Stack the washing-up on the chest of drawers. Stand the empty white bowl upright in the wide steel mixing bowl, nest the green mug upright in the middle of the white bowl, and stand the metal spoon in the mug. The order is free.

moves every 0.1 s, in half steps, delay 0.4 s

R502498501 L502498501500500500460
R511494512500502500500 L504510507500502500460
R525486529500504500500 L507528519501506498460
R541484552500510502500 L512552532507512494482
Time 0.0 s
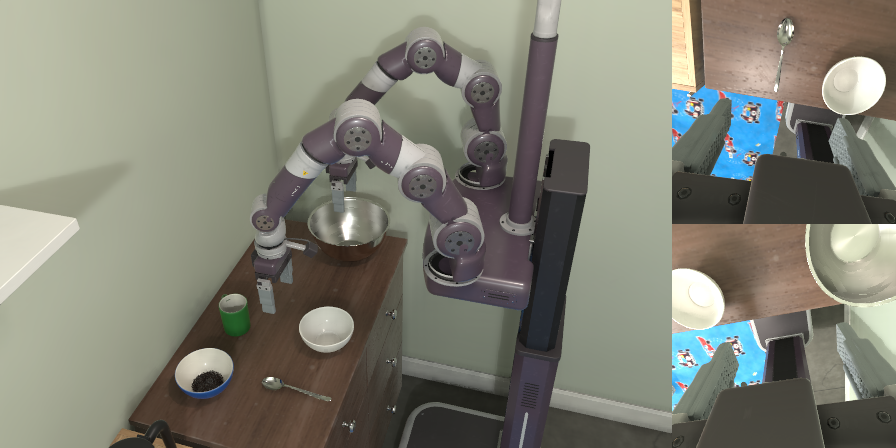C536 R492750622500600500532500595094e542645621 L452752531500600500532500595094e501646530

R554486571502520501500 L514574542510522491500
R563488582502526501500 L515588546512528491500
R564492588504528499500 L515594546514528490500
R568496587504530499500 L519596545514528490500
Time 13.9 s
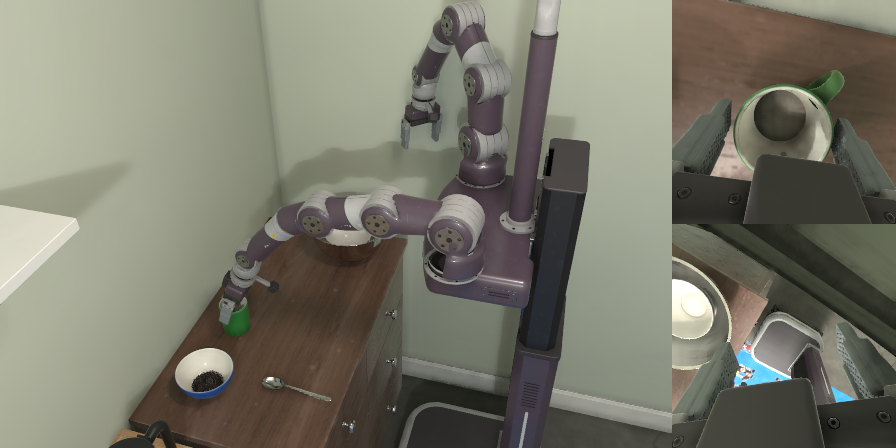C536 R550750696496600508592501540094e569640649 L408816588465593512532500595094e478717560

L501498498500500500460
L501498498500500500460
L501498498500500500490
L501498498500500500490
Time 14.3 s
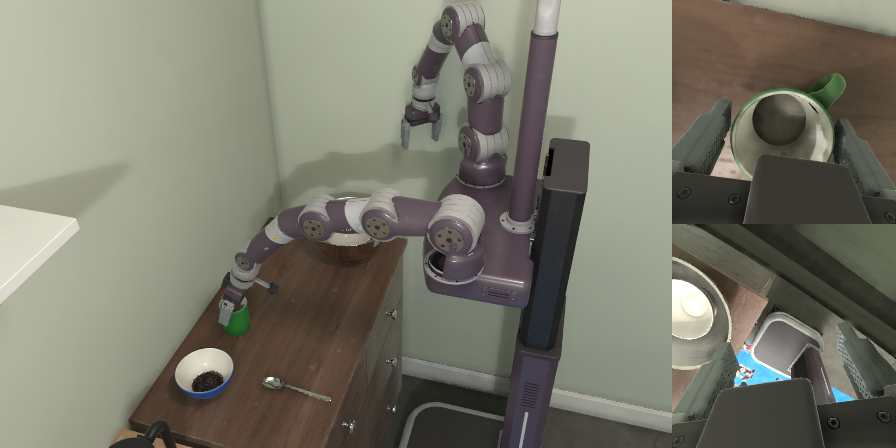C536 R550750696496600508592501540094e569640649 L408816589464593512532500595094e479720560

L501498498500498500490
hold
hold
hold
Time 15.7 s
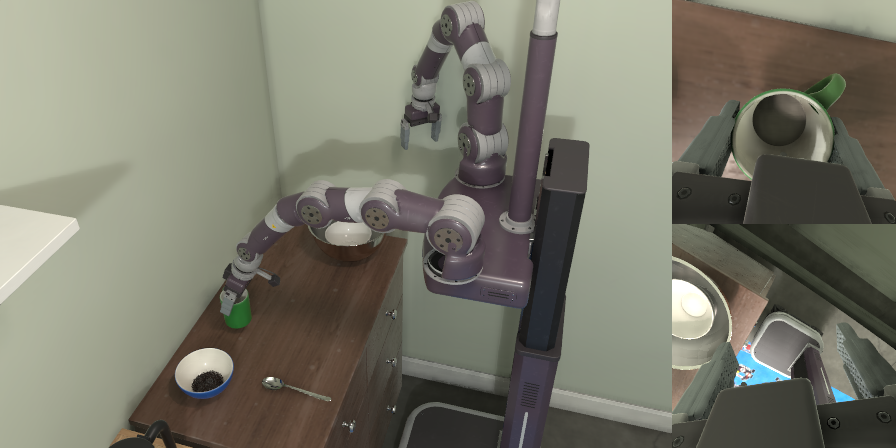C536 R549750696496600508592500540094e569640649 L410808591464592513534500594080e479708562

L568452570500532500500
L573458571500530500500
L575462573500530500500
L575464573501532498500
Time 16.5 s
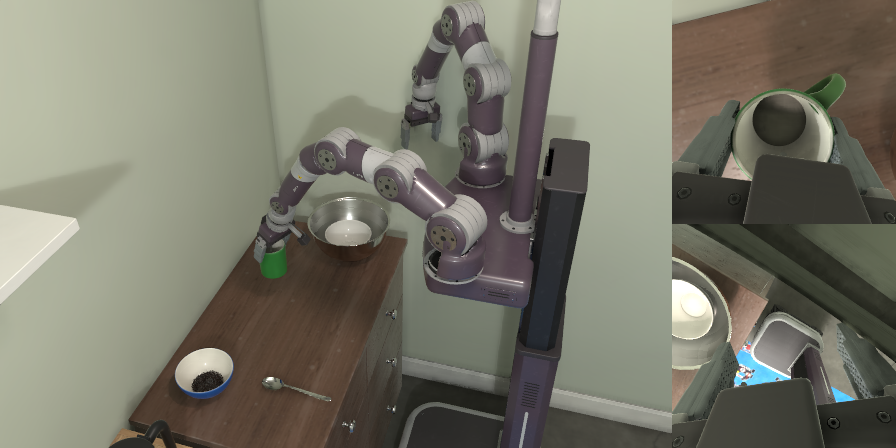C536 R550750696496600508592500540094e569640649 L438788620472592526570501571080e492683576

L575470573502532500500
L577474572502532500500
L577478572502532500500
L578484570500532500500
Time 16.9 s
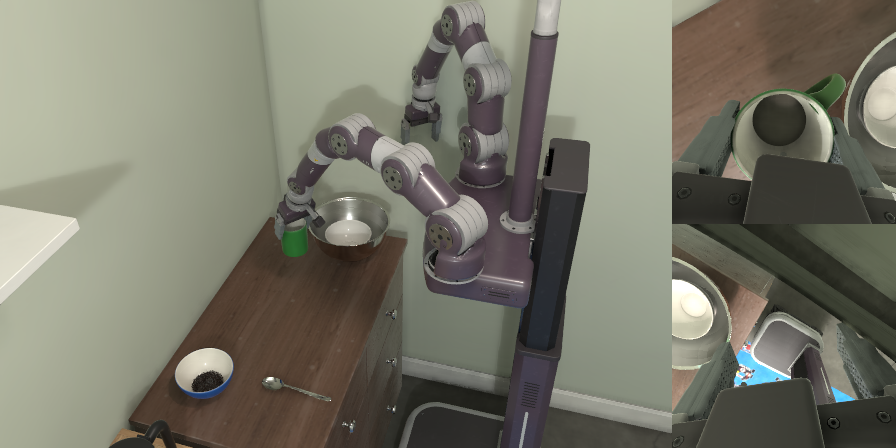C536 R550750696496600508592500540094e569640649 L453781636479593532585501552080e500679582

L580490567500532500500
L580498569502532500500
L574504569502530500500
L557518550502526500500
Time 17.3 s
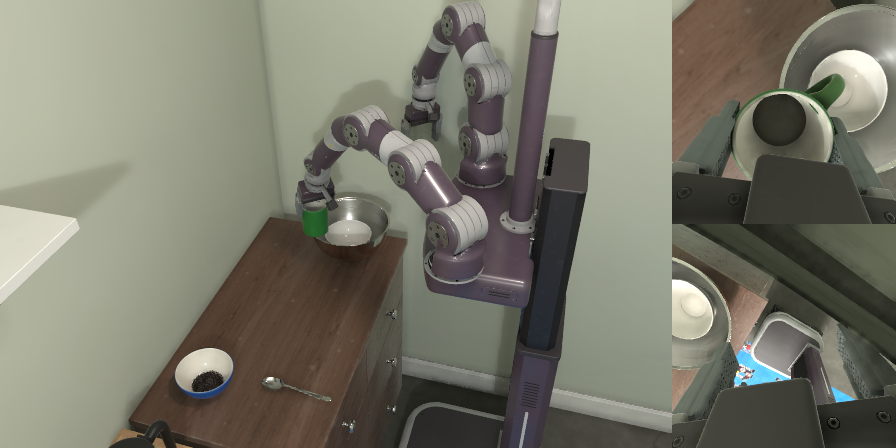C536 R550750696496600508592500540094e569640649 L471776654489593536596501528080e510678590

L536528530502520500500
L517520512
L505504503502504500500
hold
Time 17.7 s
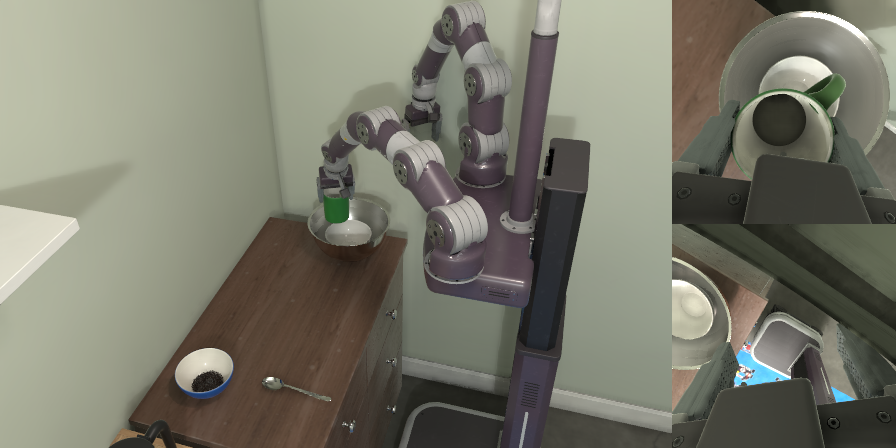C536 R550750696496600508592500540094e569640649 L485777667496593537600501508080e515683596

hold
L501520496
L501546494
L502572493
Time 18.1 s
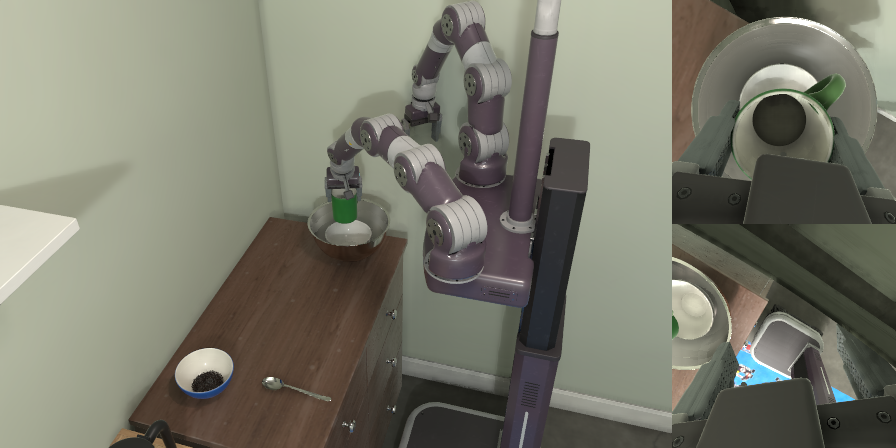C536 R550750696496600508592500540094e569640649 L490781672500593538600500499080e516689598

L503586495502500500500
L503582497
L500566498
L500548498
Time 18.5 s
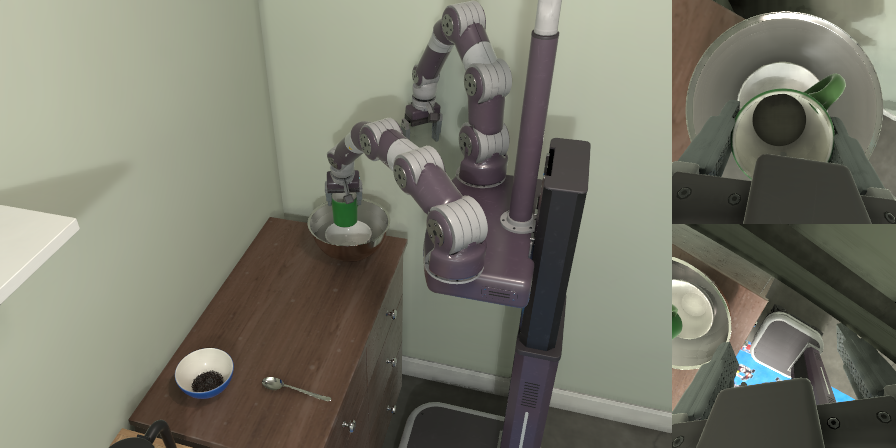C536 R550750696496600508592501540094e569640649 L490789671500593538600500499080e515696599

L501536498
L501526498
L501520498
L500510498
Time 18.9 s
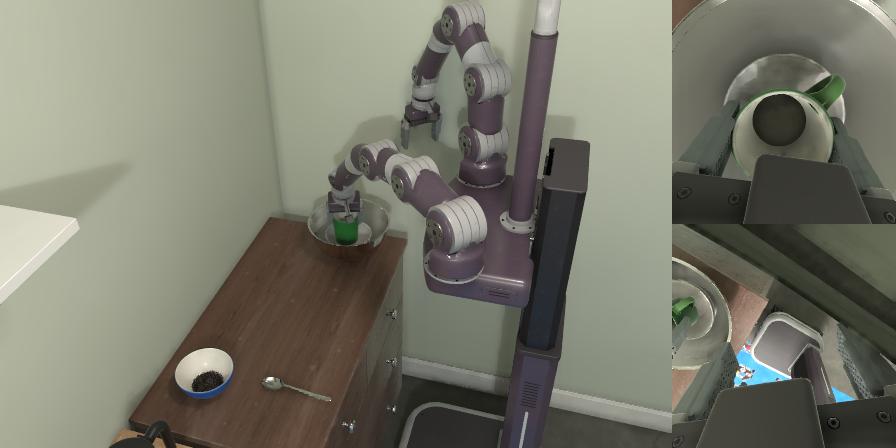C536 R550750696496600508592501540094e569640649 L490804671501593538600500499080e515708600

L501502496500500500514
hold
hold
hold
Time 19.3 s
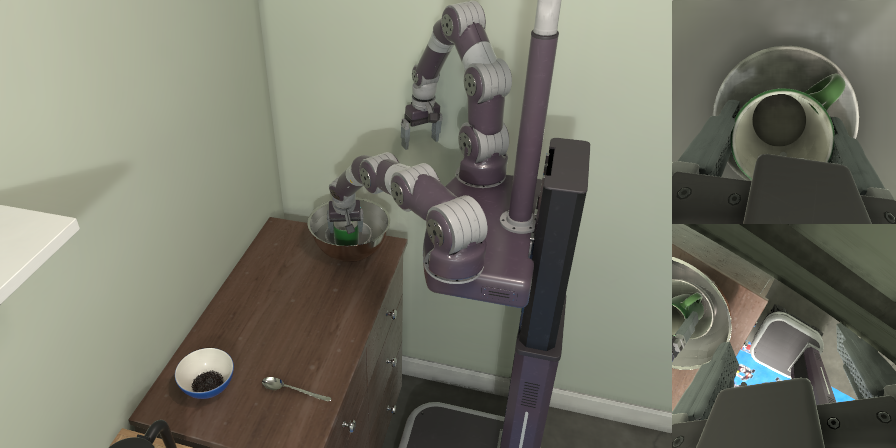C536 R550750696496600508592501540094e569640649 L490812671501592538600500499080e515716600

L501498498
hold
hold
L501482496
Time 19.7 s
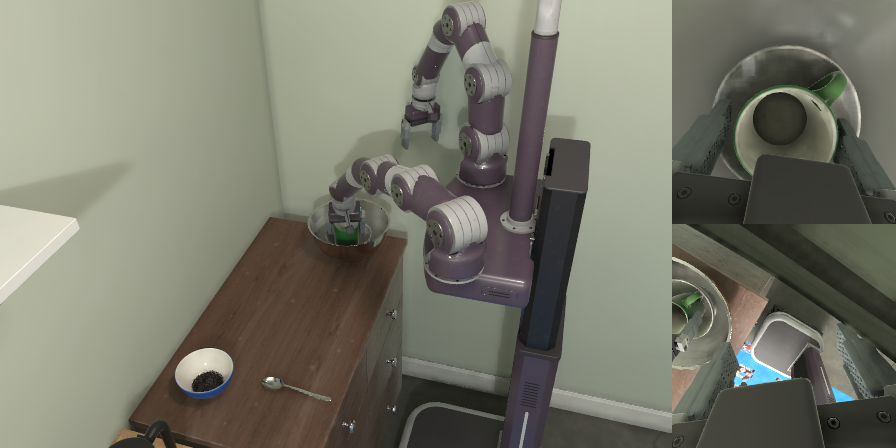C536 R550750696496600508592501540094e569640649 L490812671501592538600500499094e515717600

L502462491
L500438482
L498424467500498498500
L491432438497492497500
L486452407494486493460
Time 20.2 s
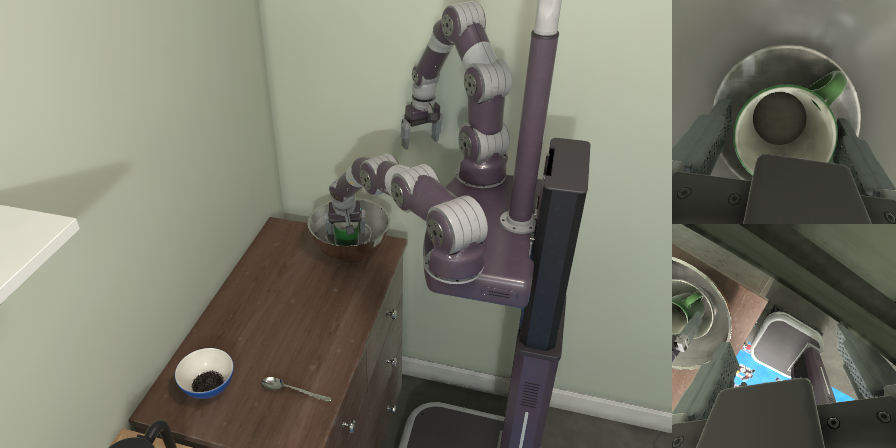C536 R550750696496600508592501540094e569640649 L490810671500592538600500499094e515712600

L480468392492480492460
Re500502502 L479480388489478490460e475436465
L482488389489476490472
L482492391489474490500
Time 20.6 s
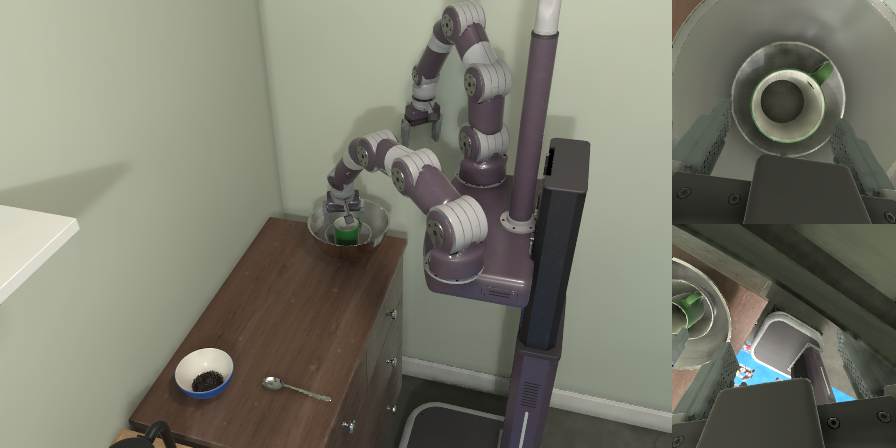C536 R550750696496600507592501540094e569640649 L489797664500592538600499502094e513696597

L482498391489474490500
L482504389490474492500
L479506388490474492500
L477506388488474493500
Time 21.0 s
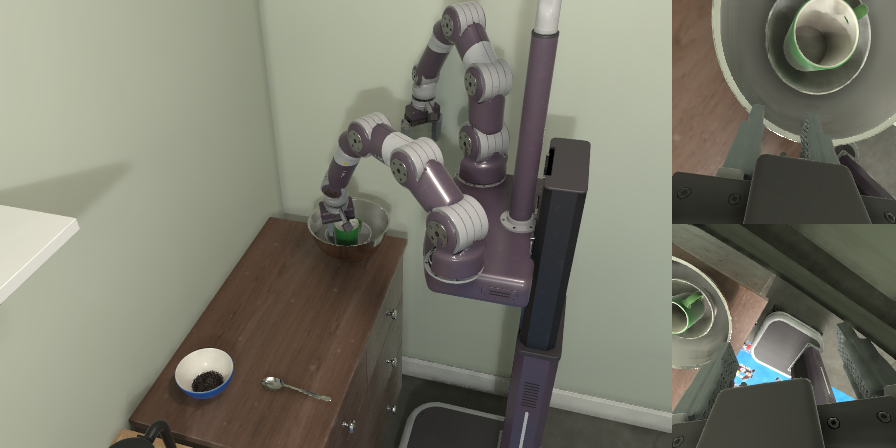C536 R550750696496600507592501540094e569640649 L484792641500594533598494518030e508682589

L481506387488472493500
L486508388490472494500
L486510388490474494500
L481512387490474494500
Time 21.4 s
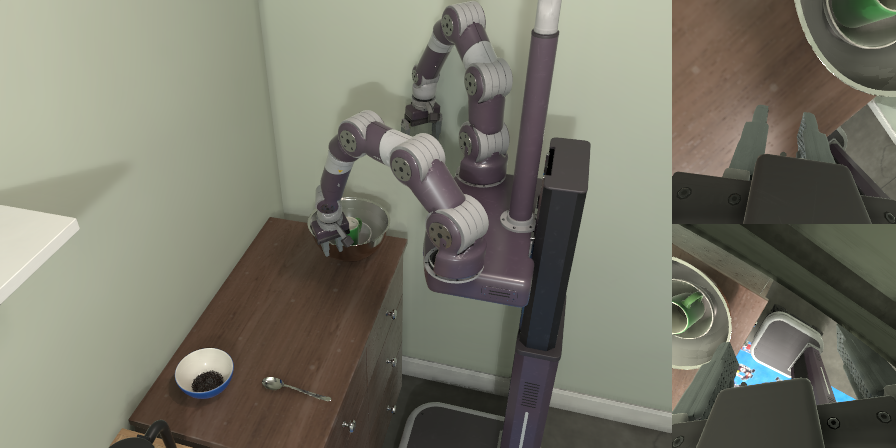C536 R550750696496600507592501540094e569640649 L480792618500596527592489537030e503676578

L477512386488472495500
L477510388488472495500
L478512392491472496500
L481516394491472496500
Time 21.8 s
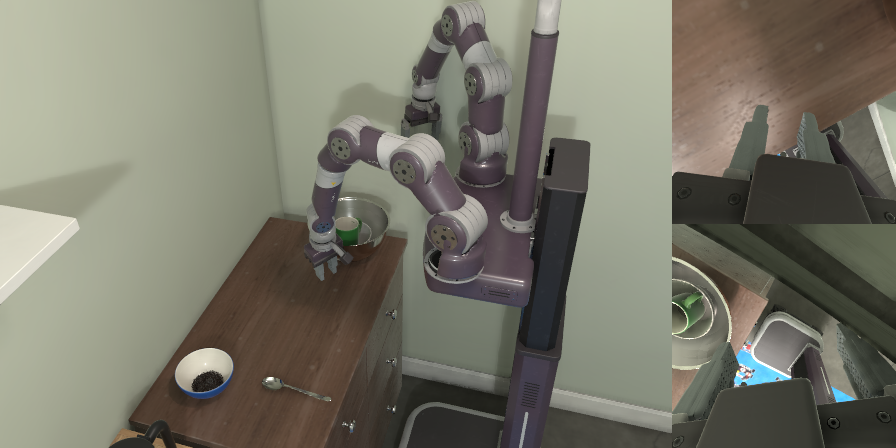C536 R550750696496600507592501540094e569640649 L476794595500598521582488556030e498674567

L484520391489474496500
L484524391489474498500
L482530391489472498500
L481534394489472498500
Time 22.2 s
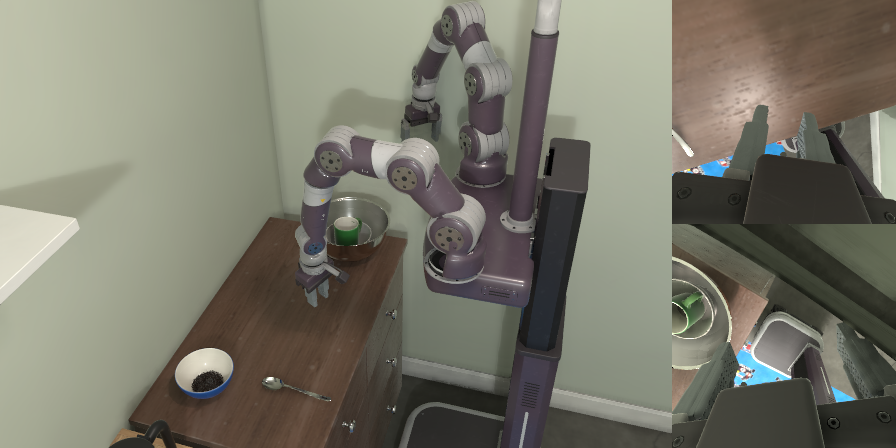C536 R550750696496600507592501540094e569640649 L470796571500599515568489572030e490673554

L482540397489472498500
L482546408490472500500
L487552429492476500500
L493548454492482502500
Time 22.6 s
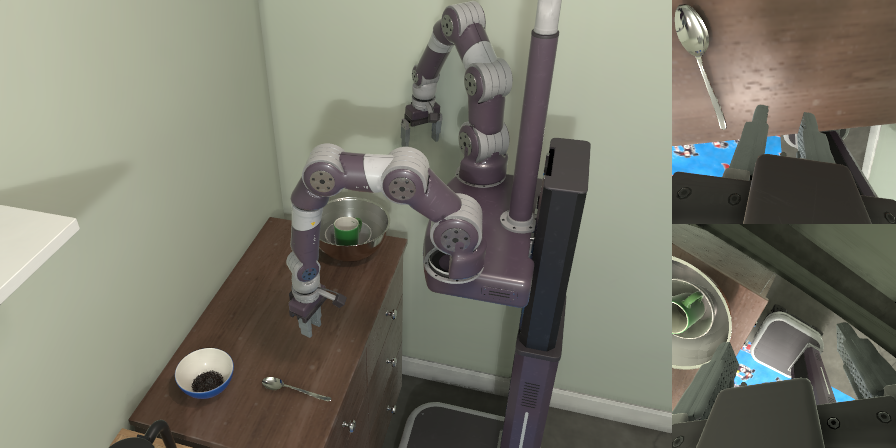C536 R550750696496600508592501540094e569640649 L466801548501600508553493585030e483677541

L499530478
L502510493
L503500497498498500500
hold
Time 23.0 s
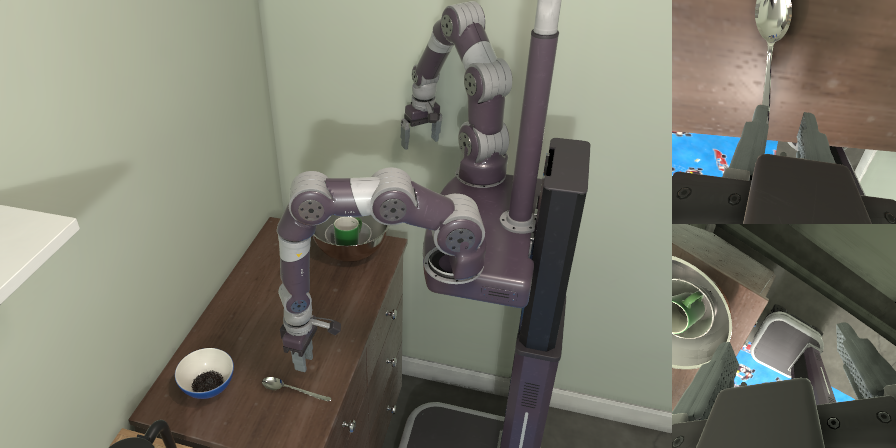C536 R550750695496600508592501540094e569640649 L462811530501600502535497594030e476686528

hold
L503520497
L505542495
L505556495
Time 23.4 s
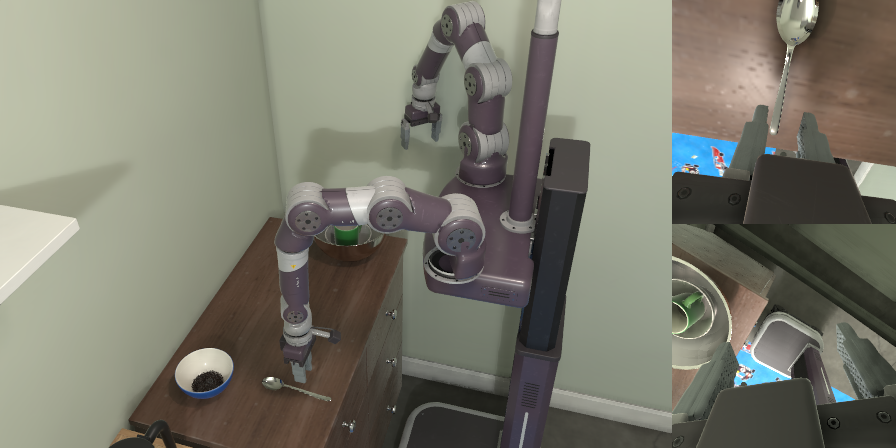C536 R550750695496600508592500540094e569640649 L461815527500600500531500595030e474689527

L501556496
L501546498500500502500
L501532498
L501524498
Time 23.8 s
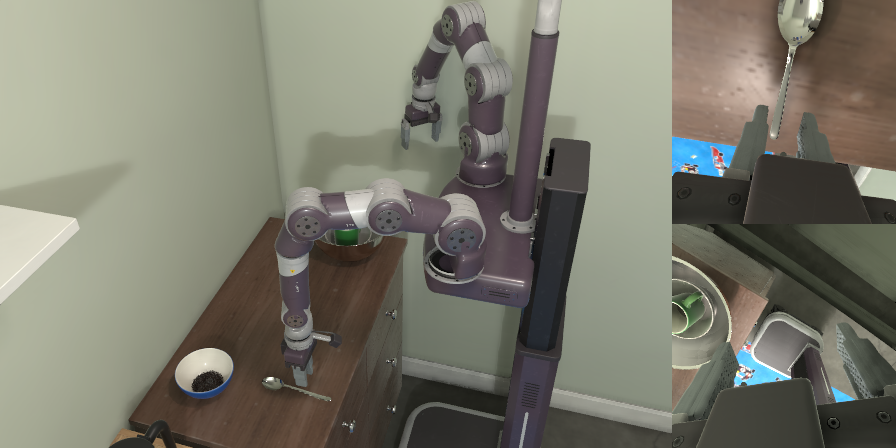C536 R550750695496600508592501540094e569640649 L462820526501600500531500595030e473694527

L504520499
L502510500
L502502500
L502502500500500500470
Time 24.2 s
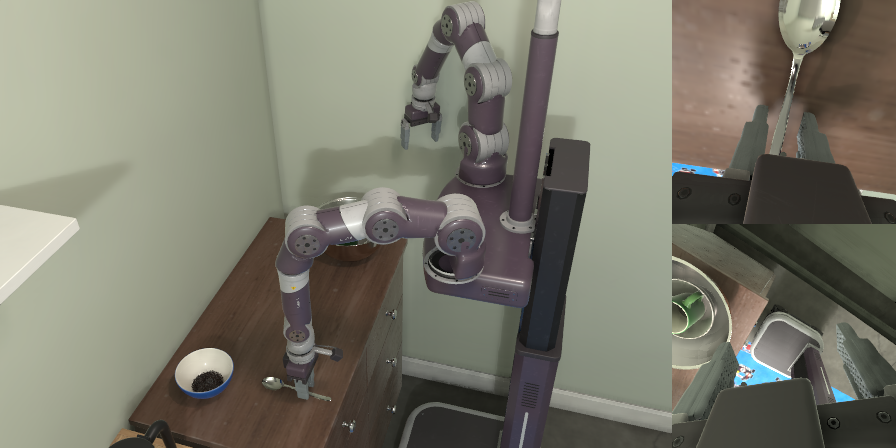C536 R550750695496600508592500540094e569640649 L462830526500600500531500595030e473704526

hold
hold
L500500498500500500513
hold
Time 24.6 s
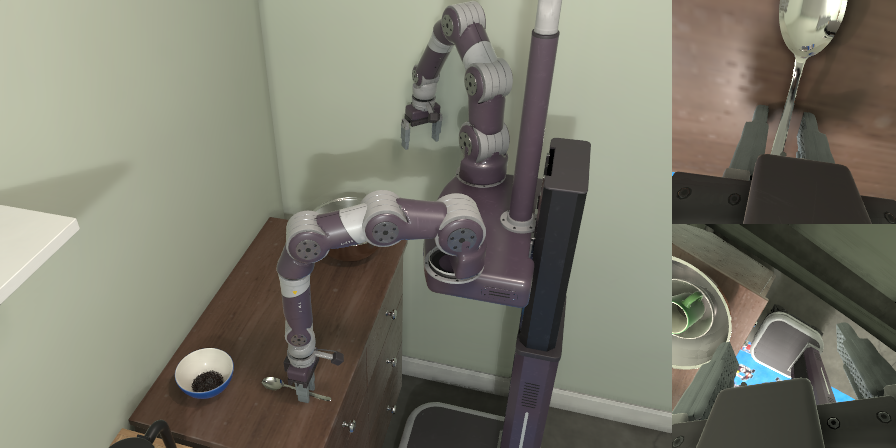C536 R550750695496600508592501540094e569640649 L462833526500600500531500595030e473707526

hold
hold
hold
hold
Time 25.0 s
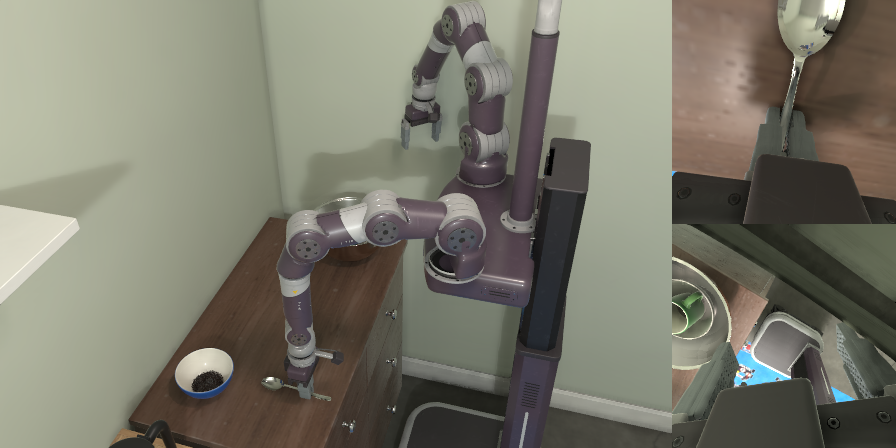C536 R550750696496600508592501540094e569640649 L462833526500600500531500595009e473706526

L502496500500500500477
hold
L502496500
hold
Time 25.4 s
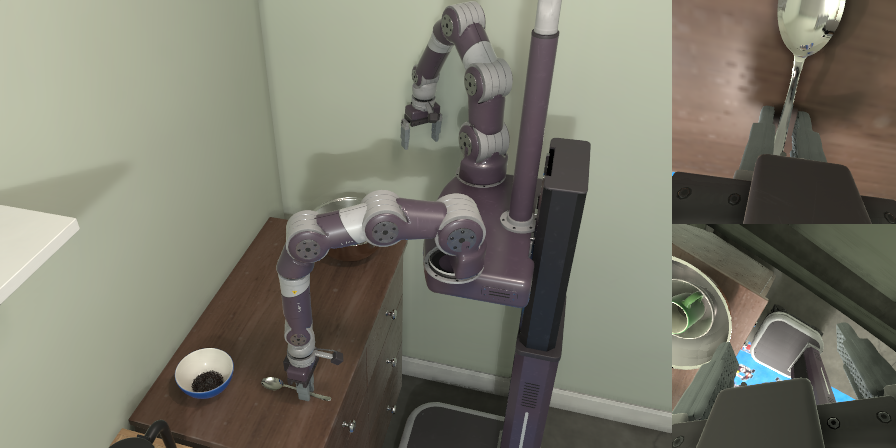C536 R550750696496600508592500540094e569640649 L462833526500600500531500595023e473707526

hold
hold
hold
hold
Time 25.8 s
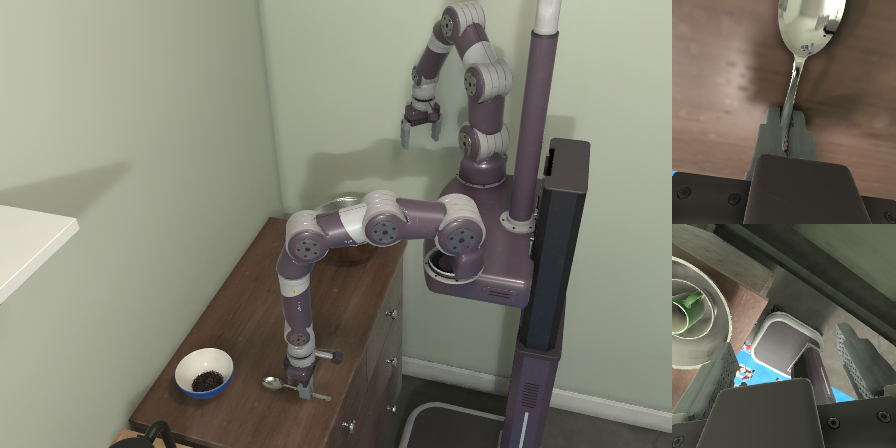C536 R550750695496600508592500540094e569640649 L462832526500600500531500595009e473706526

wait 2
L502484500
L501470504
L504454526502496500500
L510446549506492499500
L515446572512484497500
L519448586518474498500
L518450592522470497500
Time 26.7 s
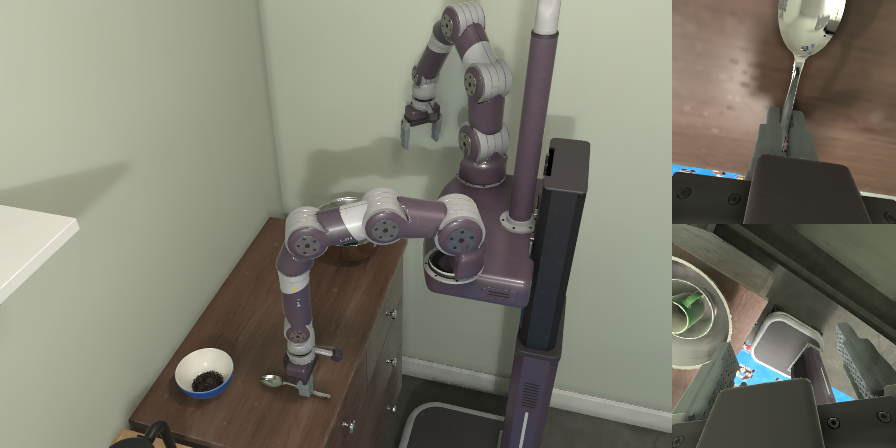C536 R550750695496600508592500540094e569640649 L462829526500600500531500595009e473703526

L516452593521468495500
L516456595521468493500
L518460594523468492500
L518462594522468491500
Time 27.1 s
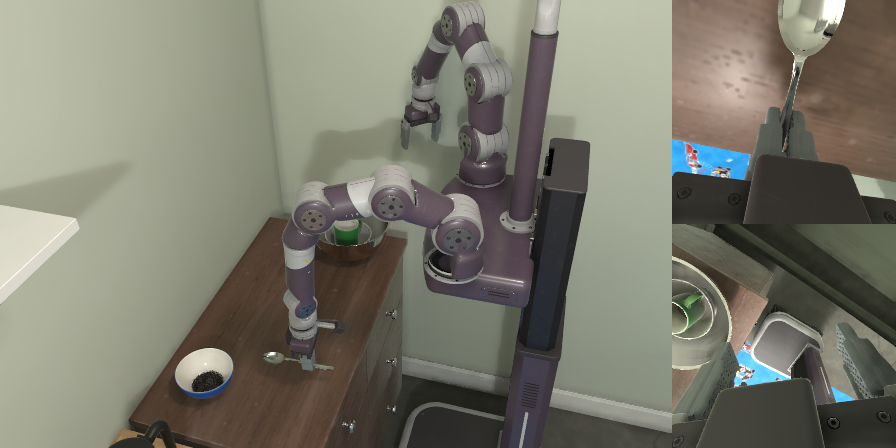C536 R550750696496600508592500540094e569640649 L464818540501600506518494598009e479693535

L519462596522470489500
L519462596522470489500
L518462594522470489500
L518464594521470487500
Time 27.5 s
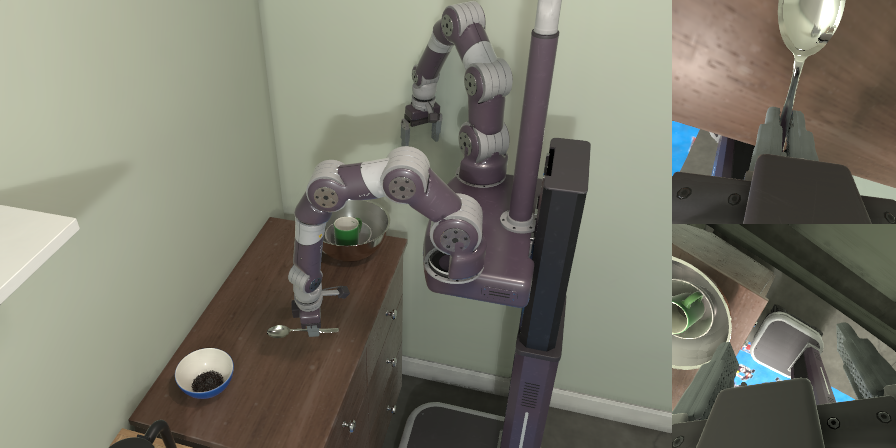C536 R550750696496600508592500540094e569640649 L468809561501598521494479598009e487686544

L519464596519470485500
L518464594521470485500
L518464592521472485500
L520462592521472483500
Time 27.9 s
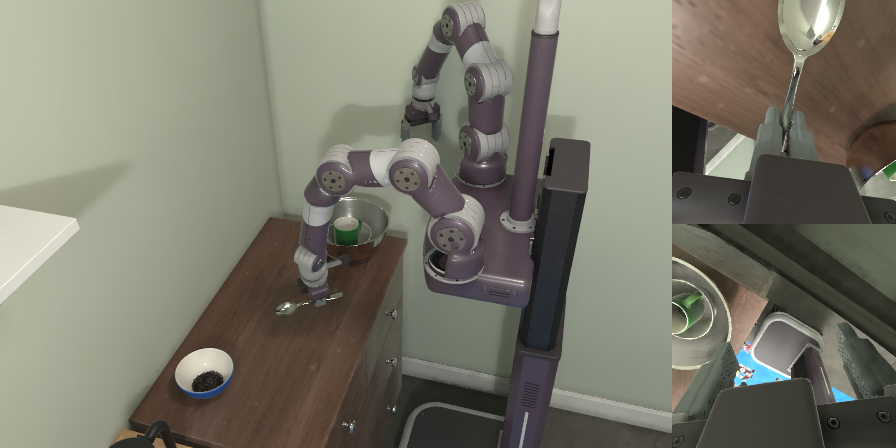C536 R550750696496600508592500540094e569640649 L472801582503593535470467589009e492682552

L522460593520472481500
L520462594520474481500
L518466592520474481500
L518466594522474478500
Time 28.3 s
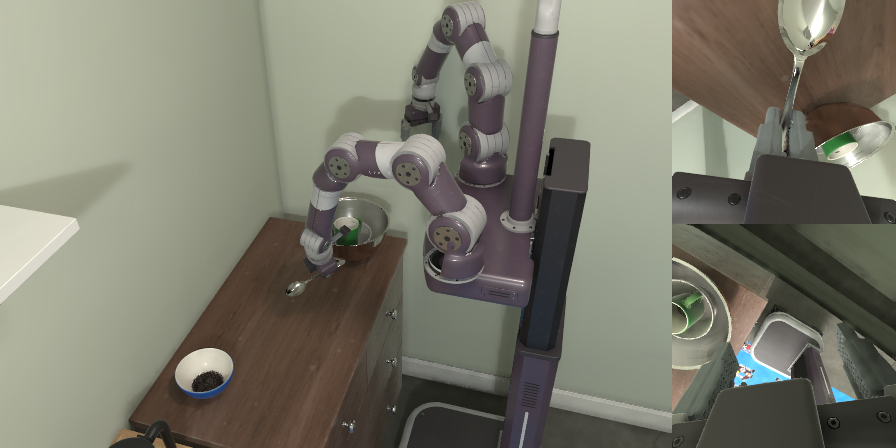C536 R550750696496600508592500540094e569640649 L475794602503587549447460575009e497679561

L521466596521474476500
L516466595519476477500
L515466595519478477500
L515468595521478475500
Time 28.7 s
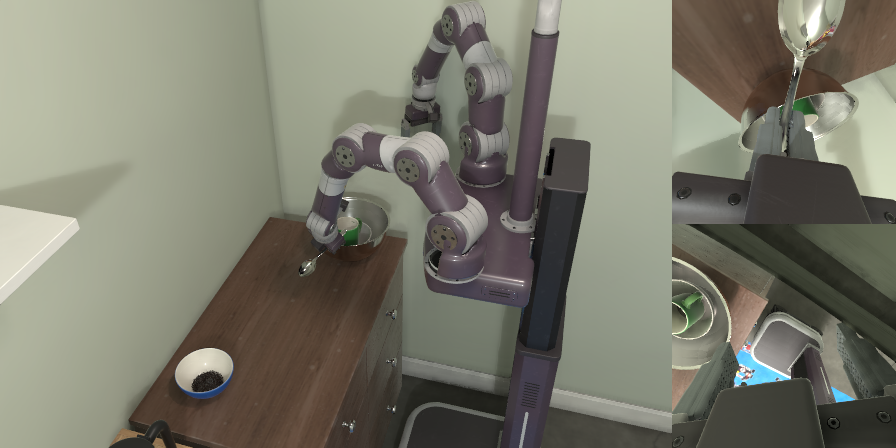C536 R550750696496600508592500540094e569640649 L479786623504579561428460557009e501678568

L518468594521478475500
L520464594519478475500
L520462594518480473500
L522466593520482473500
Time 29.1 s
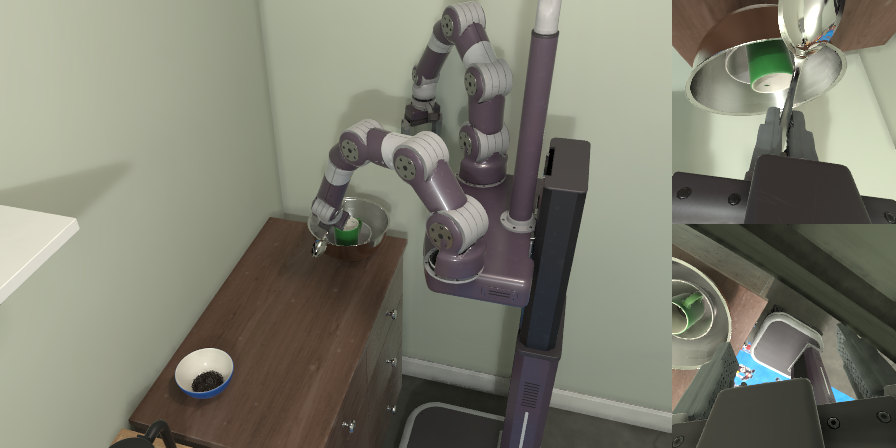C536 R550750696496600508592500540094e569640649 L483780644505569572413468537009e505680576

L521474588518482473500
L517484572515484476500
L514492552512488483500
L510496526508494490500
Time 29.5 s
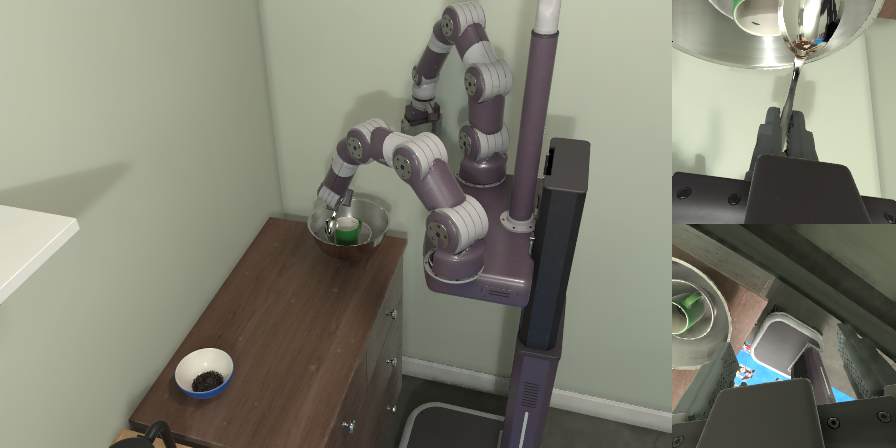C536 R550750696496600508592500540094e569640649 L487772668506556582403485517009e510686586

L504496507
L502496500502500500500
hold
L501502498
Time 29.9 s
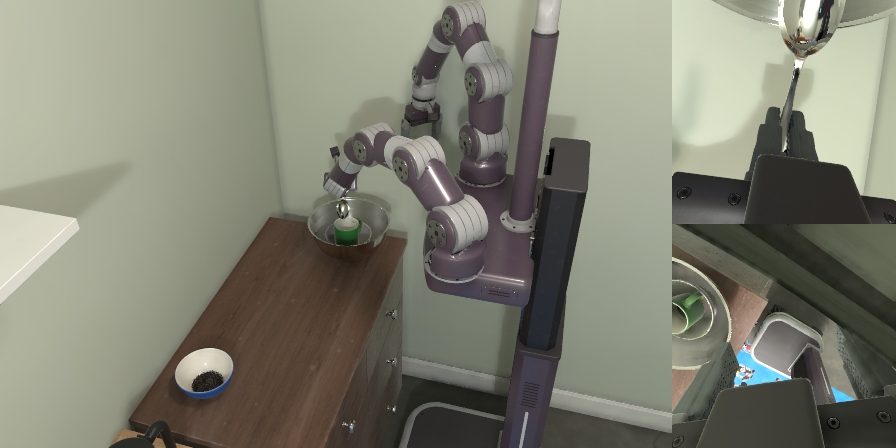C536 R550750696496600508592500540094e569640649 L490770682506548588400499507009e512691591

L501522498
L500546500
L498572500
Re500498502 L496588501502500501500e493584512
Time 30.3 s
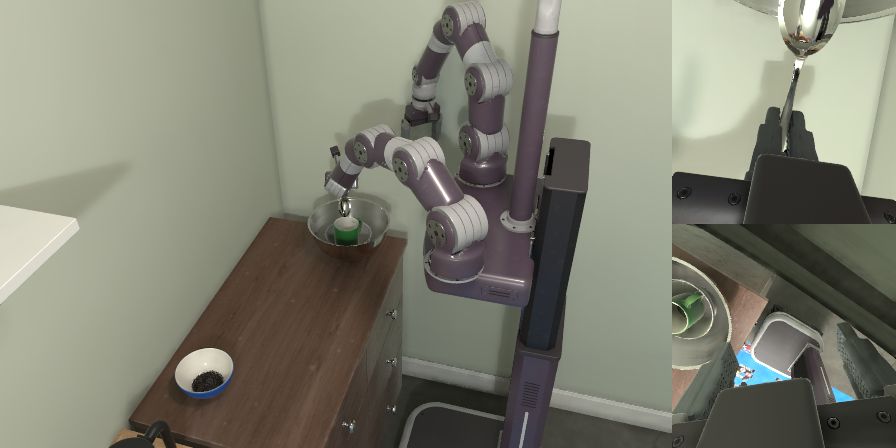C536 R550750696496600508592501540094e569640649 L491769683506546589400500507009e512692591

L497584497
L501572494
L503552495
L505536495
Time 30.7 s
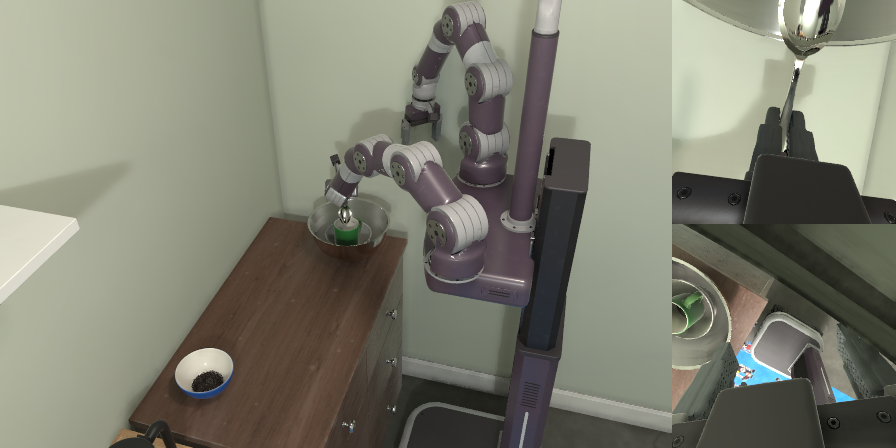C536 R550750696496600508592501540094e569640649 L490782684507546588400500507009e511706593

L503526495
L501522496
L500512498
L500502498500498500520
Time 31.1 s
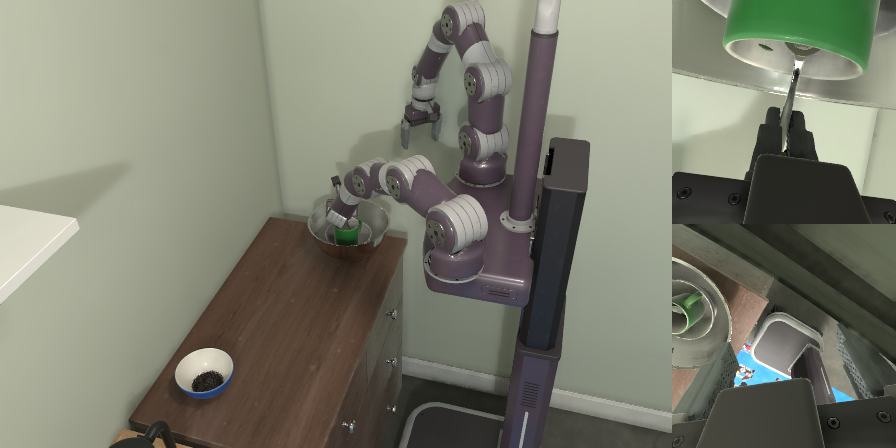C536 R550750696496600508592501540094e569640649 L490796684506545589400500507009e511718593

hold
hold
hold
hold
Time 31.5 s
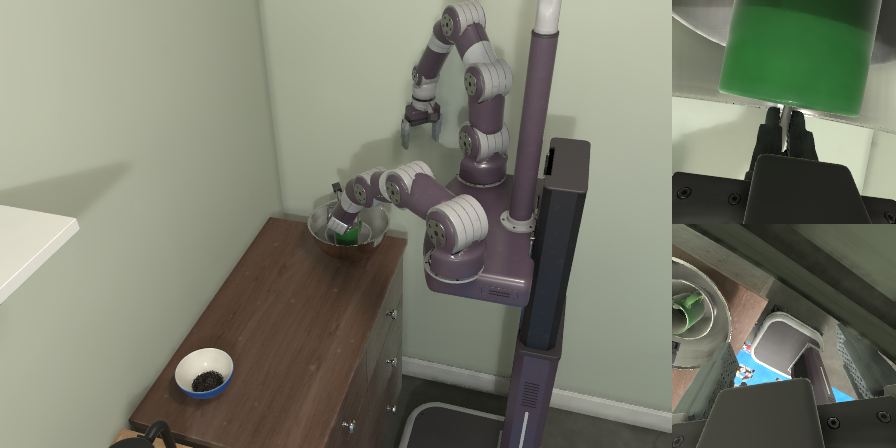C536 R550750696496600508592501540094e569640649 L490800683506545589400500507009e511722593

hold
hold
hold
L501496496
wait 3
L501488485
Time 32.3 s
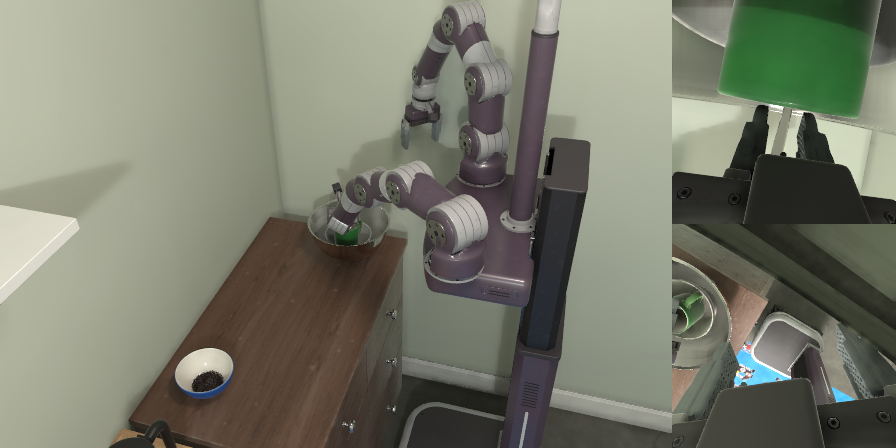C536 R550750696496600508592501540094e569640649 L490801683505546589400500506029e511722593

L500476473
L500458457
L503446442
L506434429
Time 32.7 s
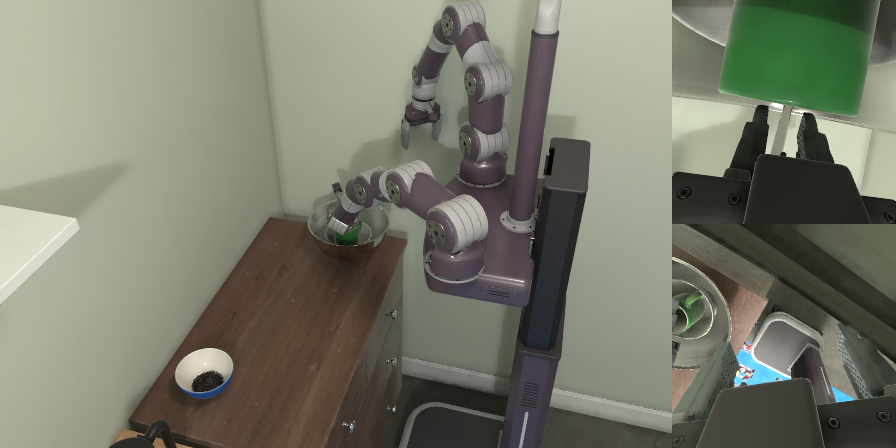C536 R550750696496600508592501540094e569640649 L490800683506546589400500506029e511722593

L509428418
L514430412
L517438409
L523448408
